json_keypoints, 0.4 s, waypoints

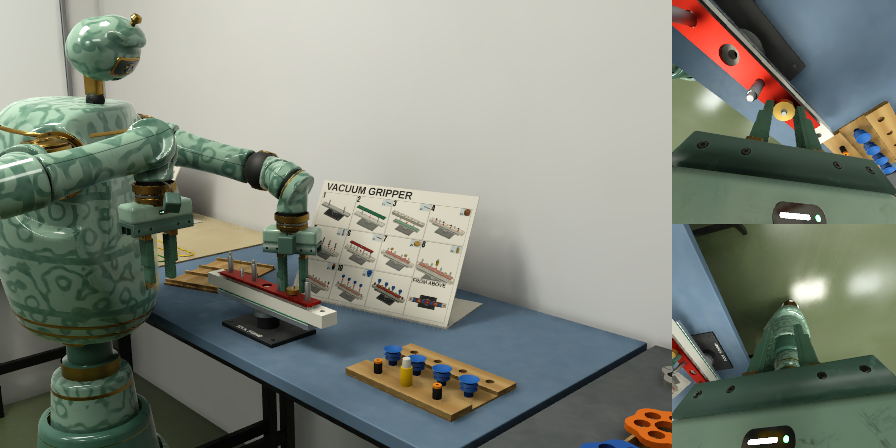R 290 -337 230, 0 0 -100, -65 -76 0, 28. L 467 -54 120, 0 1 -100, 99 -17 0, 29. Base. Camera 689 -1479 586, -9 97 -23, 100 9 -1
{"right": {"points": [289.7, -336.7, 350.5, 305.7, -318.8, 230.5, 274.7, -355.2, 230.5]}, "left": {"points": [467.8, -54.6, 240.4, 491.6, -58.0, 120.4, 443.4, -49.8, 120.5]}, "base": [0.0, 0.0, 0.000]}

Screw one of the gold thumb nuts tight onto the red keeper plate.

{"right": {"points": [288.8, -336.1, 350.6, 304.8, -318.2, 230.6, 273.8, -354.6, 230.6]}, "left": {"points": [466.6, -55.9, 240.9, 470.9, -63.4, 120.8, 460.9, -46.1, 121.0]}, "base": [0.0, 0.1, 0.000]}
